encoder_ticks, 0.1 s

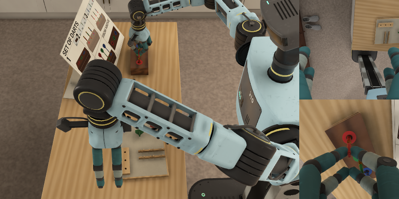R joints 85 80 -95 89 -95 83 -145, 440 -500 117, -3 -8 -100, 90 -43 0, 1, tips 18 -8 131, 19 9 132, -19 6 130, -19 -6 130. L joints 144 23 -129 47 -47 115 -74, 501 268 526, 0 0 -100, 0 -100 0, 112, tips 19 66 131, 19 -66 131, -19 -66 131, -19 66 131. Torso joints 731. Base. Camera 423 666 1194, -1 -63 -78, -100 3 -1
3019,2958,963,3058,969,2987,400,1,18,-8,131,19,9,132,-19,6,130,-19,-6,130,3688,2312,586,2580,1518,3359,1210,112,19,66,131,19,-66,131,-19,-66,131,-19,66,131,731,0,0,2048

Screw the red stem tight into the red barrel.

3003,2950,980,3049,994,3017,808,0,18,-3,129,19,0,128,-19,2,128,-19,-2,128,3687,2311,586,2579,1518,3359,1209,112,19,66,131,19,-66,131,-19,-66,131,-19,66,131,731,0,0,2048
